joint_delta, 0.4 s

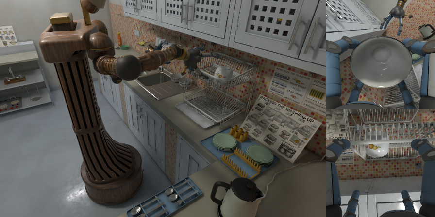R joints 83 105 -86 130 52 -35 19, 734 -322 513, 86 25 -45, 13 73 67, 189, tips 0 -104 178, 104 0 179, 0 104 179, -105 0 179. L joints 68 25 -57 119 109 -62 39, 640 157 455, 38 -91 19, -92 -38 0, 141, tips 0 81 179, 79 -1 179, 0 -79 179, -81 0 179. Torso joints 404. Base. Camera 78 -1462 980, 25 80 -54, 95 -31 0

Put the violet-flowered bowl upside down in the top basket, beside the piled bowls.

R475469513523586524560502t500499500i501500500m500501500r499500500 L499499500500501501499485t500485500i477499499m500525498r526498499 B500500500
